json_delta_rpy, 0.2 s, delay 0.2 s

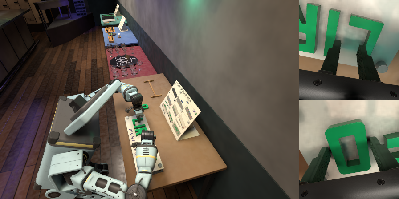R 468 -168 66, 0 0 -100, 0 100 0, 67. L 475 151 98, 0 0 -100, -2 100 0, 28. Base. Camera 336 -753 1018, 20 76 -62, 96 -27 -2

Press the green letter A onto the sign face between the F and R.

{"right": {"position": {"x": -0.1, "y": 0.1, "z": 3.4}}, "left": {"position": {"x": 10.8, "y": 44.3, "z": 1.2}, "rotation": {"roll": -0.1, "pitch": 0.0, "yaw": 0.4}}}
